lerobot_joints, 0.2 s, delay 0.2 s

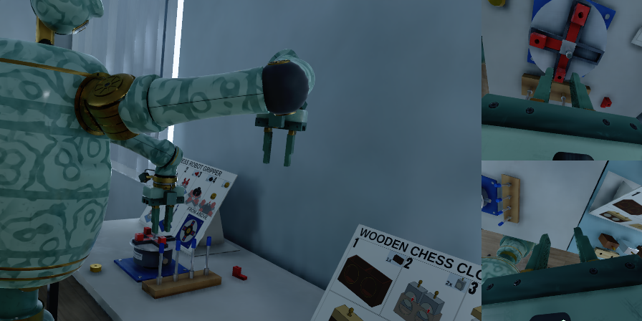R joints 138 74 -119 109 147 -123 64, 392 -405 386, -1 -1 -100, 19 -98 0, 40. L joints 83 3 -102 84 106 -91 4, 414 -45 132, 0 0 -100, 96 -29 0, 28. Torso joints 383. Base. Camera -598 -941 528, 83 54 -13, 55 -83 10
{"right_j1.pos": 137.7, "right_j2.pos": 74.3, "right_j3.pos": -119.0, "right_j4.pos": 109.4, "right_j5.pos": 146.7, "right_j6.pos": -122.5, "right_j7.pos": 64.4, "right_grip.pos": 36, "left_j1.pos": 83.2, "left_j2.pos": 3.1, "left_j3.pos": -102.1, "left_j4.pos": 84.5, "left_j5.pos": 106.2, "left_j6.pos": -90.9, "left_j7.pos": 4.2, "left_grip.pos": 26, "t1.pos": 383.3, "forward.pos": 0.0, "left.pos": 0.0, "turn_left.pos": 0.0}

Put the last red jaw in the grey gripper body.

{"right_j1.pos": 121.1, "right_j2.pos": 61.7, "right_j3.pos": -114.3, "right_j4.pos": 104.1, "right_j5.pos": 134.3, "right_j6.pos": -104.5, "right_j7.pos": 45.5, "right_grip.pos": 36, "left_j1.pos": 86.7, "left_j2.pos": 15.8, "left_j3.pos": -102.3, "left_j4.pos": 90.9, "left_j5.pos": 108.5, "left_j6.pos": -90.4, "left_j7.pos": 13.5, "left_grip.pos": 48, "t1.pos": 383.4, "forward.pos": 0.0, "left.pos": 0.0, "turn_left.pos": 0.0}
